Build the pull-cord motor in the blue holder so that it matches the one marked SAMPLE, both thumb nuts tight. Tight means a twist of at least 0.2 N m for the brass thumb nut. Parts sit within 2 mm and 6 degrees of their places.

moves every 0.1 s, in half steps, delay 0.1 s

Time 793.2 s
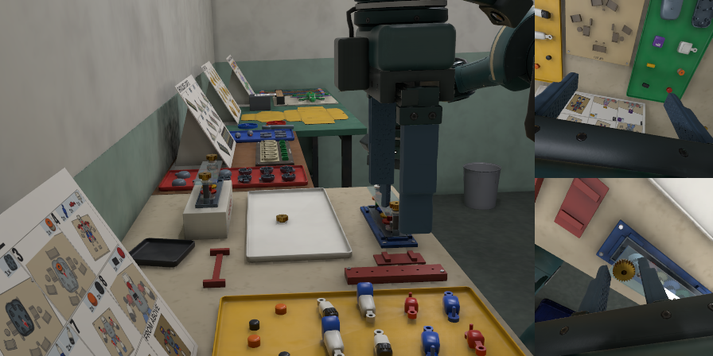C515 R562584519499600499419500559036e607529579 L524529354500600500499500400110e595473327

R500500500500438500500
R500500500500440500500
R500500500500446500500
R499500502500470500500
hold
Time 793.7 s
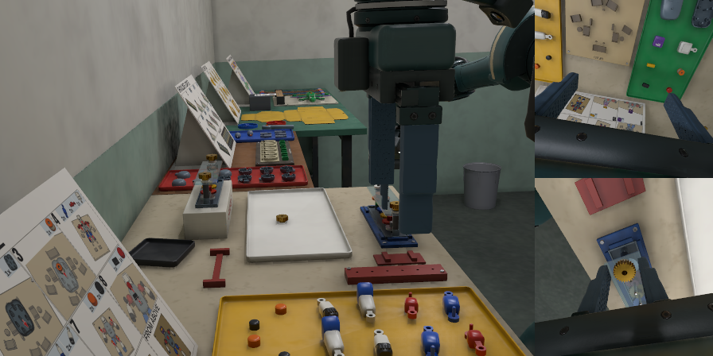C515 R562584519500600499400500509036e607529579 L524529354500600500499500400110e595473327

R498500499500500500500
hold
hold
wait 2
R500500500500500500492
hold
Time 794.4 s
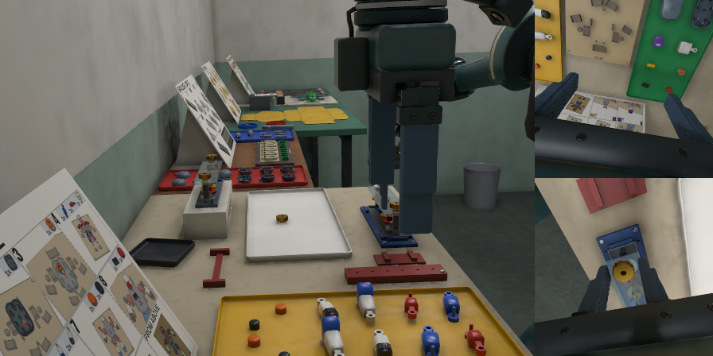C515 R562584519500600499400500509036e607529579 L524529354500600500499500400110e595473327

R500500500500500500492
hold
R500500500500500500492
hold
hold
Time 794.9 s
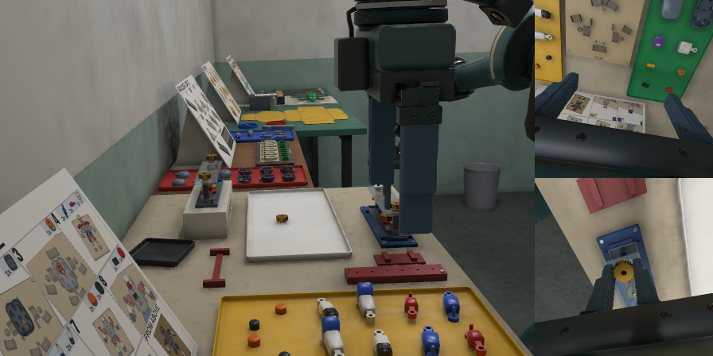C515 R562584519500600499400500508023e607529579 L524529354500600500499500400110e595473327

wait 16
R500500500500510500500
R500500500500540500500
R500500500500566500500
R500500500500578500500
R500500500500580500500
